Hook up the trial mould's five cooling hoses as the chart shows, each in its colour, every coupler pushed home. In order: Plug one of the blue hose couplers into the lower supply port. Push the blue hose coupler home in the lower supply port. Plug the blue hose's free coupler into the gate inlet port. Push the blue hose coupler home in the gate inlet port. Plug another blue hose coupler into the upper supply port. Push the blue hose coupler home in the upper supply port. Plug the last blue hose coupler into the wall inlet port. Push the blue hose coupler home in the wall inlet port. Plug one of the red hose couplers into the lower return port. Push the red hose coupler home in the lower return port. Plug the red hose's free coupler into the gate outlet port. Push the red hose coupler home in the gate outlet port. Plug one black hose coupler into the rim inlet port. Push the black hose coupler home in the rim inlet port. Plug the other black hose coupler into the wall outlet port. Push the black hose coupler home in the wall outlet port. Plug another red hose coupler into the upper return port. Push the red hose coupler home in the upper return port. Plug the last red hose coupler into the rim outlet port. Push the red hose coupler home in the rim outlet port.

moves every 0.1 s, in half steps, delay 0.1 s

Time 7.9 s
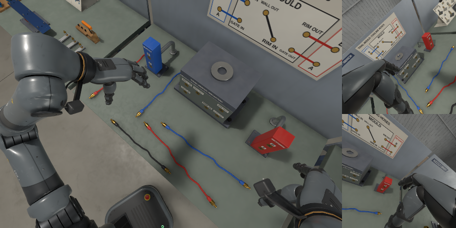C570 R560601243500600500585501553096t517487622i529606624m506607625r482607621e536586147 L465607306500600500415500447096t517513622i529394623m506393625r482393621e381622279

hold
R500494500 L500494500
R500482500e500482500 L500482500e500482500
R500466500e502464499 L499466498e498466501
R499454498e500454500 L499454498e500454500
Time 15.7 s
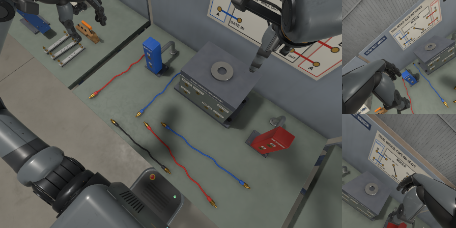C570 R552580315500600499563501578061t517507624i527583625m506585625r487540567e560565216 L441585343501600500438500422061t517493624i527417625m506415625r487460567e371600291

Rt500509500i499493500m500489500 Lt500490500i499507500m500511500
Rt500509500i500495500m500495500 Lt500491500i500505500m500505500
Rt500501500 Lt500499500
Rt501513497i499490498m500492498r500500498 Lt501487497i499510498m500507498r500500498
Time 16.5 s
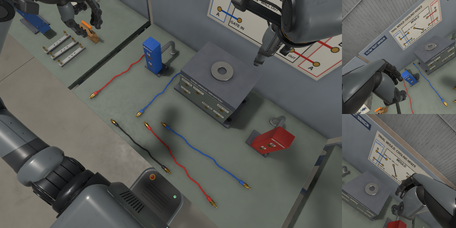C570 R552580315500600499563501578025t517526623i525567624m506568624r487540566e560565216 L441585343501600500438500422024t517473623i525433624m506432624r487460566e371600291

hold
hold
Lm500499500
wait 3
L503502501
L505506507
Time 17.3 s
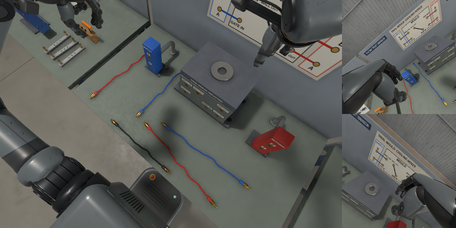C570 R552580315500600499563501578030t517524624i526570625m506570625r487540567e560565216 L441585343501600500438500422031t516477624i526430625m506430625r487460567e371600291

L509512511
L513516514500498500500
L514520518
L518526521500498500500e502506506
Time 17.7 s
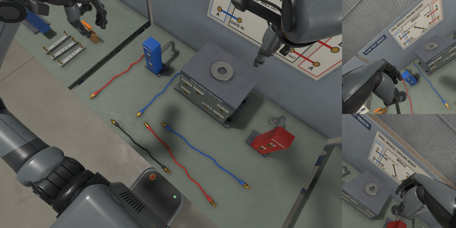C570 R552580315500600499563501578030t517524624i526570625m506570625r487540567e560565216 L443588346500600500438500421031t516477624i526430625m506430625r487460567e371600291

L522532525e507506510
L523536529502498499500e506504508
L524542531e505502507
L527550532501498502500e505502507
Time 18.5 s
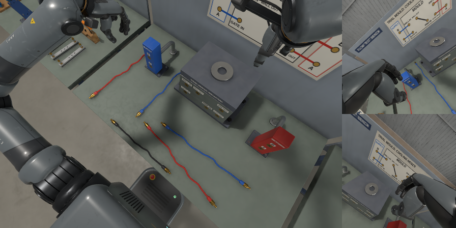C570 R552580315500600499563501578030t517524624i526570625m506570625r487540567e560565216 L454608360499600501440500420031t516477624i526430625m506430625r487460567e374601294

L527578532503502501500e506506508
L525584528503502501500e506506508
L524590525503502501500e503508507
L520594522503504501500e503510507
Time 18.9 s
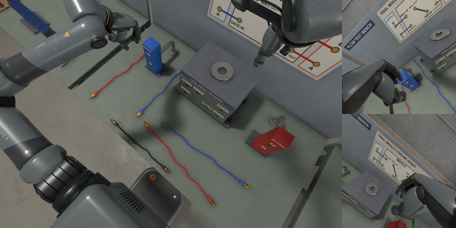C570 R552580315500600499563501578030t517524624i526570625m506570625r487540567e560564216 L461628368497600502440500420031t516477624i526430625m506430625r487459567e375601296

L517598519505508502500e503512507
L518602516508514503500e503512507
L518602512515524504500e501516506
L525600507524538505500e498522505
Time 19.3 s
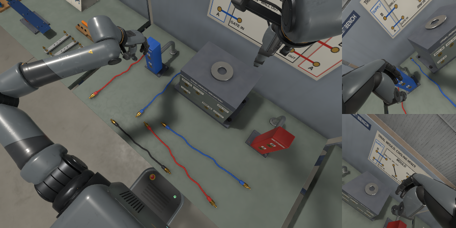C570 R552580315500600499563501578030t517524624i526570625m506570625r487540567e560565216 L464650372494599509431502427031t516477624i526430625m506430625r487459567e376603298

L536598497535556506500e501528508
L554590483547576508500e499534507
L573578462556592504500e501536508
L588558438563598499500e501536506
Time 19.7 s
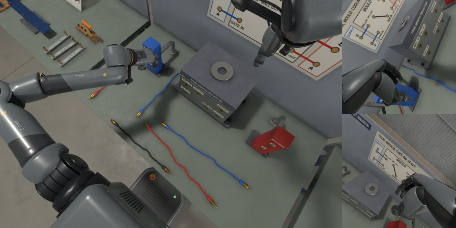C570 R552580315500600499563501578030t517524624i526570625m506570625r487540567e560565216 L473667371498593537407512466031t517477624i526430625m506430625r487460567e376608299

L596534419559594490500e504528509
L593510412549586481500e513518514
L579488416534572477500e513504514
L556478428513558479500e515488515
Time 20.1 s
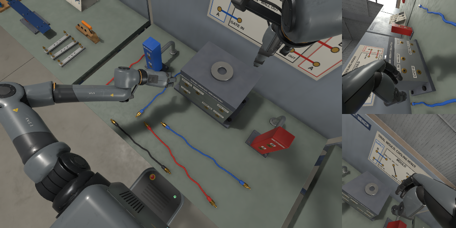C570 R552580315500600500563501578030t517524624i526570625m506570625r487540567e560564216 L494673355538571560409519536031t517477624i526430625m506430625r487460567e377613301

L534468448495544485500e517476514
L511472460486536493500
L494474470481530502500
L480480474480526509500
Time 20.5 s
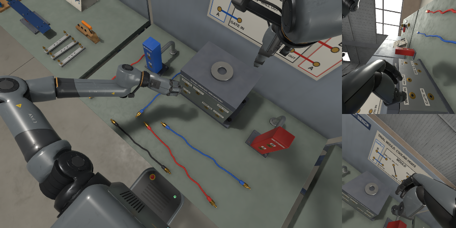C570 R552580315500600499563501578030t517524624i526570625m506570625r487540567e560565216 L501667344561568542426528561031t517477624i526430625m506430625r487460567e381610304

L471488473480524515500e504472500
L461492475478520520500e504472498
L453496481478518525500e504474498
L445502484477514527500e503478497
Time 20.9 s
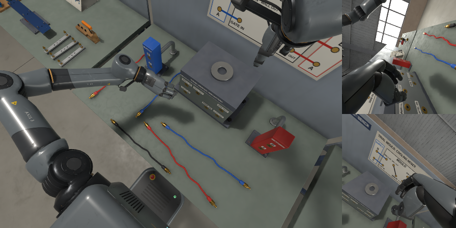C570 R552580315500600500563501578030t517524624i526570625m506570625r487540567e560565216 L493665337557580521433529568031t517477624i526430625m506430625r487460567e382603304

L440502487479510531500e499480494
L437502490481508532500e499484494
L436502493481506532500e498486494
L437502495484502533500e500488496
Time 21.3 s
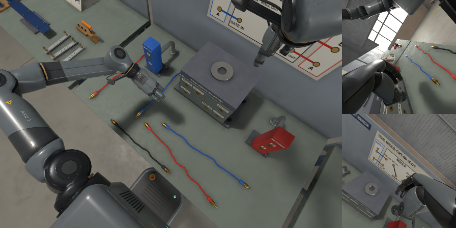C570 R552580315500600499563501578030t517524624i526570625m506570625r487540567e560565216 L480666334539592505432525569031t517477624i526430625m506430625r487460567e382599302

L439502494486500532500
L444500496487498530500
L446500497488498527500
L452498499489498524500
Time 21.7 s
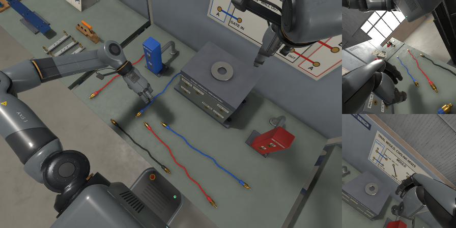C570 R552580315500600499563501578030t517524624i526570625m506570625r487540567e560565216 L466667332517598495427516566031t517477624i526430625m506430625r487460567e381597300

L458498499490496522500
L467498499493496518500
L473498499496498515500
L481498497496498511500
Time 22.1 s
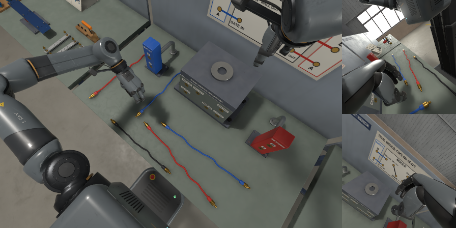C570 R552580315500600499563501578030t517524624i526570625m506570625r487540567e560565216 L457667332503599488423509564031t517477624i526430625m506430625r487460567e380596299

L488500498497498508500
hold
hold
L500500500
L500508500
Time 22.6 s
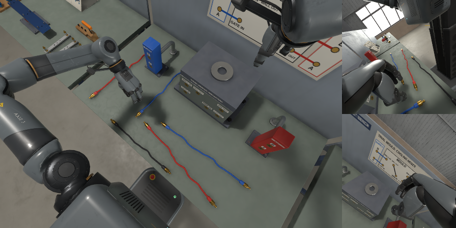C570 R552580315500600499563501578030t517524624i526570625m506570625r487540567e560565216 L454667332498599487422507563031t517477624i526430625m506430625r487460567e380596299

L500520500
L499538498
L499556498
L500578500
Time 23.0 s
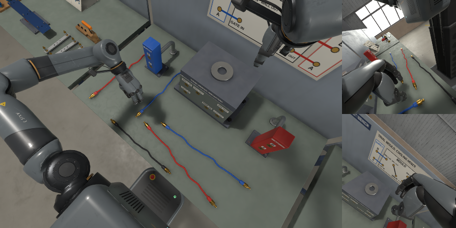C570 R552580315500600500563501578030t517524624i526570625m506570625r487540567e560565216 L454671332498599487422507563031t517477624i526430625m506430625r487460567e380597300

L502594499
L500602500
L499600498
L499584498
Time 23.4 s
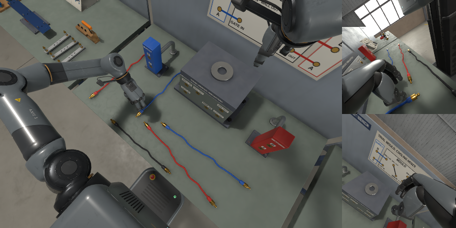C570 R552580315500600500563501578030t517524624i526570625m506570625r487540567e560565216 L454694332498599486422507563031t517477624i526430625m506430625r487460567e385605307

L499566498
L500544500
L502526499
L500510500
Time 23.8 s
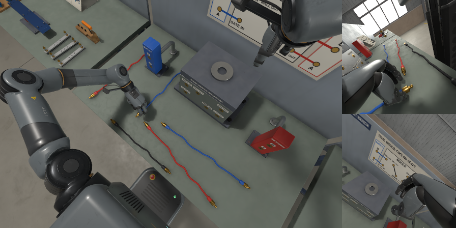C570 R552580315500600499563501578030t517524624i526570625m506570625r487540567e560565216 L454706332498599486422507563031t517477624i526430625m506430625r487460567e388609309

L499502498
hold
hold
L500500500t500497500i500503500m500503500
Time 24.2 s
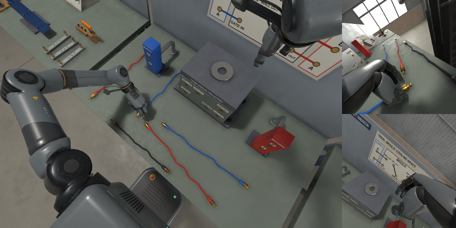C570 R552580315500600499563501578030t517524624i526570625m506570625r487540567e560565216 L454708332498599487422507563031t517477624i526430625m506430625r487460567e388610310

L503504501t501495499m500502499
L503508503t500498500i500502500m500501500
L505510502499498498500t500495499i500503499m500502499
L504510500t500501501i500502500m500500501
L503510501t500496499i500503499m500502499
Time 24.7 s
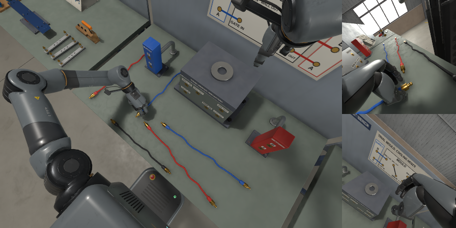C570 R552580315500600499563501578030t517524624i526570625m506570625r487540567e560565216 L455709332499599487422507562025t517473623i525433625m506432624r487460567e389611310

L503510503t500502500i500499500m500499500
L503510501t500495499i500502500m500502500
L502512499t501488497i500505499m500506499r500500497
L500512500t502479494i499510498m500510497e506500504
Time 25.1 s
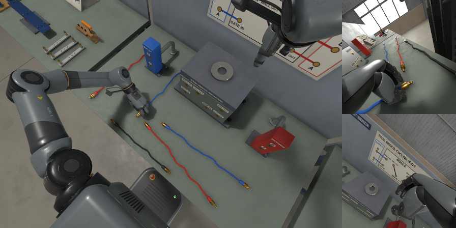C570 R552580315500600499563501578030t517524624i526570625m506570625r487540567e560565216 L456711332499599487422508562022t517472623i525434624m506432624r487460567e390613311

L500510500t500504501i500498500m500500501r500500501
L499500498t500508502i500497501m500497501r500500502
L499498498t500510502i500497501
Lt500506501
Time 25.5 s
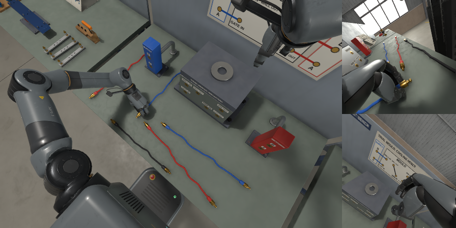C570 R552580315500600500563500578030t517524624i526570625m506570625r487540567e560564216 L456712332499599487422507562018t517469623i525435624m506435624r487460566e391613312

Lt500501500
hold
Lt500498500i500501500
L500500500t500496500i500505500m500503500
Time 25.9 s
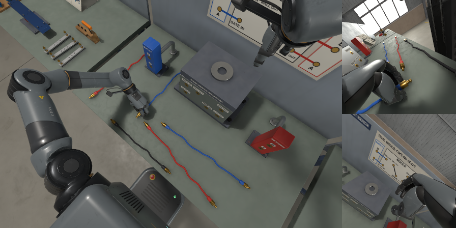C570 R552580315500600499563501578030t517524624i526570625m506570625r487540567e560565216 L456712332499599487422507562024t517473624i525433625m506433624r487459567e390612312

Lt500495500i499506500m500505500
Lt500495500i499507500
Lt500495500i499507499m500505500
Lt499500500i500502499m500505500
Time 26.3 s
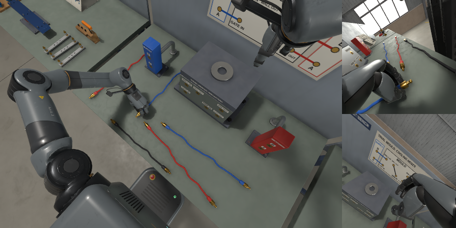C570 R552580315500600499563501578030t517524624i526570625m506570625r487540567e560565216 L456712332499599487422508562016t517470624i525438626m506438625r487459567e390613312

Lt501490497i499506498m500504498r500500499
Lt503475491i499513495m500509495r500500497
Lt505463483i498519493m500514492
Lt505463482i498520492m500515492r500500497
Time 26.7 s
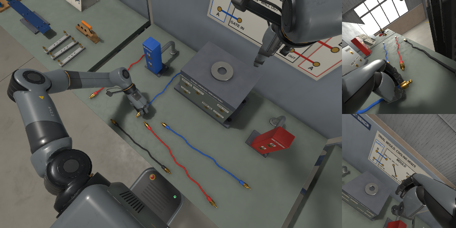C570 R552580315500600499563501578030t517524624i526570625m506570625r487540567e560565216 L456712332499599487422507562012t517468623i525440625m506440624r487459564e390613312

Lt505463482i498522491m500516492r500500497
L499498498t505472488i498519493m500513494
L495490493t505476491i499517494m500512495r500500497
L486478489r500500497
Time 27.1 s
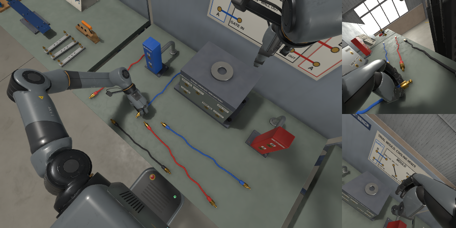C570 R552580315500600499563501578030t517524624i526570625m506570625r487540567e560565216 L455712332499599487422507562010t515466623i525440625m506440624r487459562e390612312

L473456479498498501500t505475490m500511495
L455442467497502503500r500499497
L430442454499512503500t505472488i499517493m500511494
L409448446499520503500t505471488i499518493m500512494
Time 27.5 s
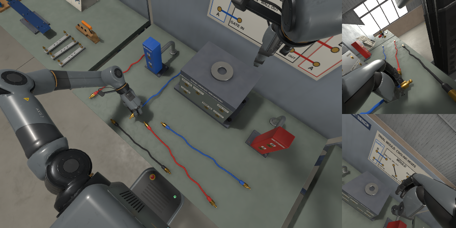C570 R552580315500600499563501578030t517524624i526570625m506570625r487540567e560565216 L448702327497599486423507563010t516467623i525440625m506441624r487459558e384606306

L395462443499528503500t506467485i498520491m500514493r500499499
L387476445499534503500t507464482i498522490m500515492
L385484445501536502500r500499499
L383488446501536502500
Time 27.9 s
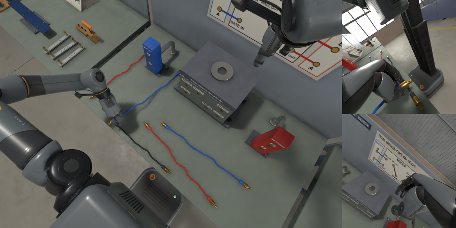C570 R551580315500600499563501578030t517524624i526570625m506570625r487540567e560565216 L424695315493599488438505578010t516467623i525440625m506441624r486458557e375595293

L383490446501536502500
L382492444501536502500
L383492446501536502500
L383492446501536502500e493468444
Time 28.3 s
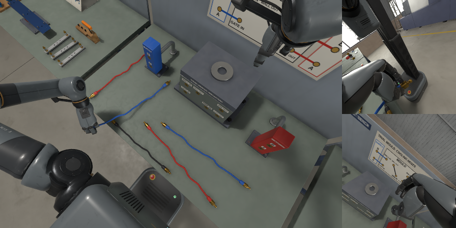C570 R552580315500600499563501578030t517524624i526570625m506570625r487540567e560565216 L399693303489599493461502592010t516467623i525440625m506441624r486457556e371586280

L380492454503536501500e496470445
L381492467503538501500e502474454
L394492496503546501500
L413492527507552501500
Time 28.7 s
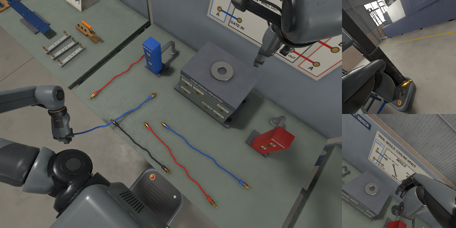C570 R552580315500600499563501578030t517524624i526570625m506570625r487540567e560565216 L373691295487599499488500599010t516466623i525440625m506441624r486457556e370579268

L441494550509556500500
L466498558509556500500
L483498562510558498500
L494498561511558495500e496504502
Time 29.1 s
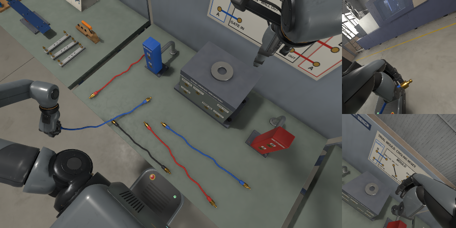C570 R552580315500600499563501578030t517524624i526570625m506570625r487540567e560565216 L362690306489599510529493595010t516466623i525440625m506441624r486457556e371578267

L498500562511558495500e496506500
L501500563511556495500
L506500563510556493500
L510500563508558492500
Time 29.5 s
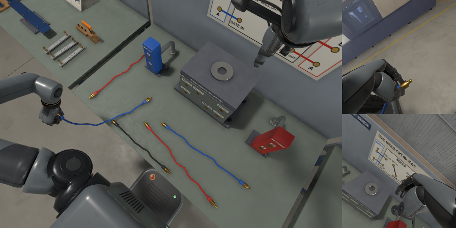C570 R552580315500600500563501578030t517524624i526570625m506570625r487540567e560565216 L362690320500598520566485574010t516466623i525440625m506441624r486457556e370578268

L514500562507558491500
L516500563507556491500
L524500566506554489500e493512503
L533502571506554484500
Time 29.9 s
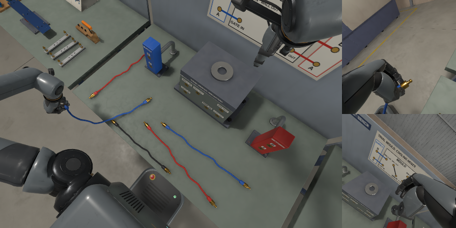C570 R552580315500600499563501578030t517524624i526570625m506570625r487540567e560565216 L366690333515597521589477539010t516466623i525440625m506441624r486457556e370579269

L549504579505554481500
L565504585503552477500
L580504583502552475500
L591506578501550473500
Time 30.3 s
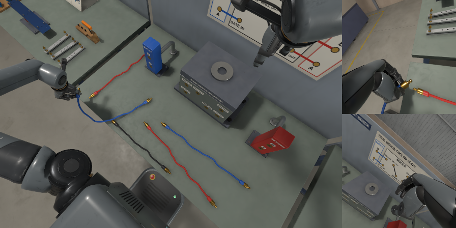C570 R551580315500600500563500578030t517524624i526570625m506570625r487540567e560564216 L379690351537592513593463500010t516466623i525440625m506441624r486457556e369584274

L596508572497550473500
L600510565495550474500
L607512560493550475500
L612516556491546475500t508465483i498523490
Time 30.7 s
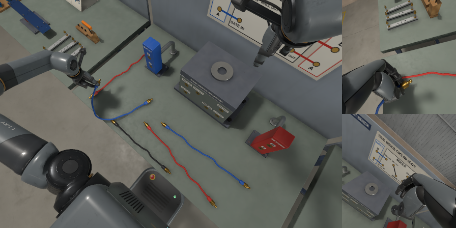C570 R552580315500600500563500578030t517524624i526570625m506570625r487540567e560564216 L401692365554584492578446469010t516466623i525440625m506441624r486457556e372591286

L617520549492534482500
L622522541492522486500
L623526532493516488500
L619526523493514490500e559538560
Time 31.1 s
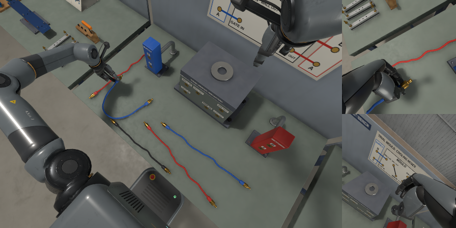C570 R552580315500600500563500578030t517524624i526570625m506570625r487540567e560564216 L427696374560575473561434456010t518467623i525440625m506442624r486457556e381600302

L603524516495510493500e556528548
L584518514498506494500
L555516507
L532508504499502498500
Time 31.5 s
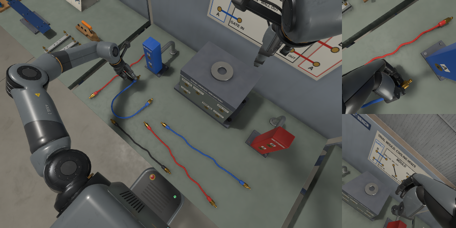C570 R552580315500600499563501578030t517524624i526570625m506570625r487540567e560564216 L448701378562570465554430454009t518467623i525440625m506442623r486457556e392608312

L515502500
hold
hold
hold
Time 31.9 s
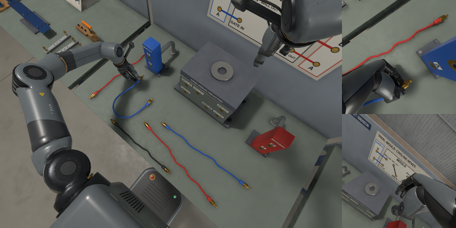C570 R552580315500600499563501578030t517524624i526570625m506570625r487540567e560564216 L451702378562570465554429454009t518467623i525440625m506442623r486457556e395609314

L500500500
hold
hold
L508492523505506496500
L517484545508512494500
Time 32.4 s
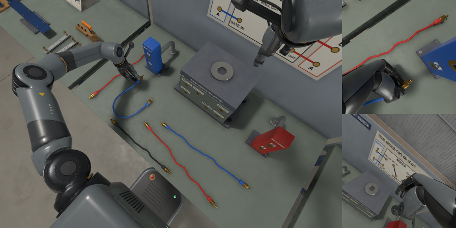C570 R552580315500600499563501578030t517524624i526570625m506570625r487540567e560564216 L451702378562570465554429454009t518467623i525440625m506442623r486457556e395609314

L526488550507508495500t505465483i498523489m500513493
L532496545
L530500535
L521498524
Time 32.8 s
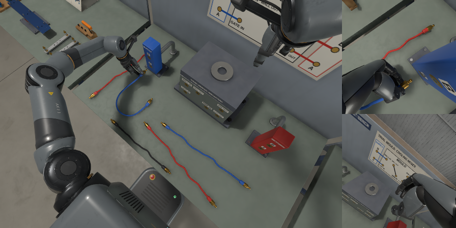C570 R552580315500600499563501578030t517524624i526570625m506570625r487540567e560564216 L456700388562569464549429448009t517467623i525440625m506442624r486457556e401614318

L509498511
hold
hold
L500500500
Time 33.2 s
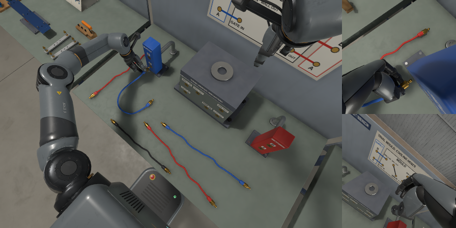C570 R552580315500600499563501578030t517524624i526570625m506570625r487540567e560564216 L459700391563569464549430448009t517467623i525440625m506442624r486457556e405616319

hold
hold
hold
hold
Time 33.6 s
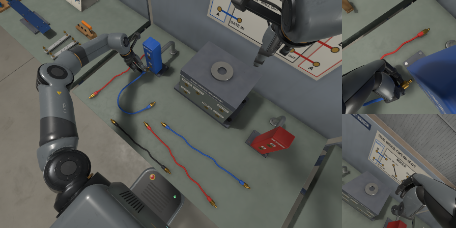C570 R552580315500600499563501578030t517524624i526570625m506570625r487540567e560564216 L459700391563569464549430448009t517467623i525440625m506442624r486457556e405616319

L503500501
L507500506
L508500509
L508500509
L508500508
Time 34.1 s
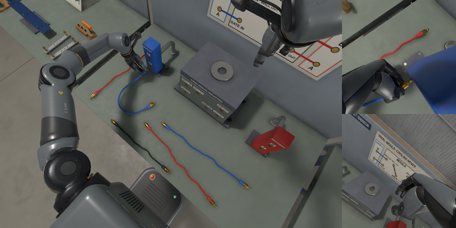C570 R552580315500600499563501578030t517524624i526570625m506570625r487540567e560564216 L460700392563569464549430448009t517467623i525440625m506442624r486457556e407617320

L508498508
L506498508
L509500511
L510500513
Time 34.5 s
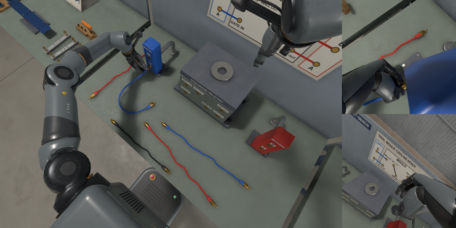C570 R551580315500600500563500578030t517524624i526570625m506570625r487540567e560564216 L461700393562569464549430448009t516467623i525441625m506441624r486457556e409618320

L512498512
L503500501500500500500
L498500496
hold
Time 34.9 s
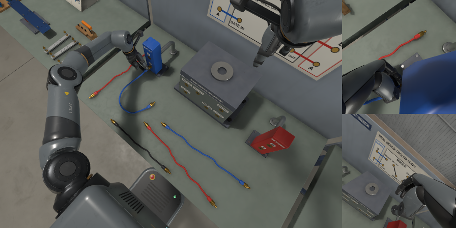C570 R552580315500600500563501578030t517524624i526570625m506570625r487540567e560564216 L461700394562569464549430448009t516467623i525441625m506441624r486457556e410619321

hold
Lt509465483
R500500500 L499500498
hold
